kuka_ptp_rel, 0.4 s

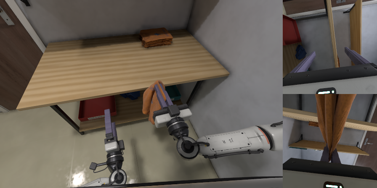R joints 49 42 -105 122 -53 -80 -74, 489 -96 900, 98 21 1, -21 98 0, 8. L joints 4 22 -72 90 -82 -81 20, 431 137 740, 98 20 -1, 0 1 100, 128. Torso joints 331. Base. Head -3 52. Camera 145 -4 1294, 62 -3 -78, -5 -100 0

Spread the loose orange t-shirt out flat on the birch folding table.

R: GRIP(5.2)
